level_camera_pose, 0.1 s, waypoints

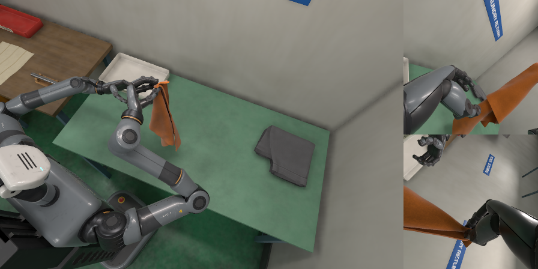R -115 615 477, 71 12 70, -68 -17 72, 0, tips 18 36 124, 24 53 126, 6 53 125, -13 48 121. L -267 862 605, 74 9 -66, -66 1 -75, 46, tips 17 -16 124, 26 -78 125, 6 -78 125, -15 -77 121. Base. Camera 1162, 7 90 44, 100 -8 0
R471654369571512570432483572000t500500500i500500500m500500500r500500500 L433716401574509434434501425046t500500500i500500500m500500500r500500500 B500500500

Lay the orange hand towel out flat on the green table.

R464654368571510570432485571000t502529487i498481491m500490495 L429717405574513434434501425045t500500499m500501500
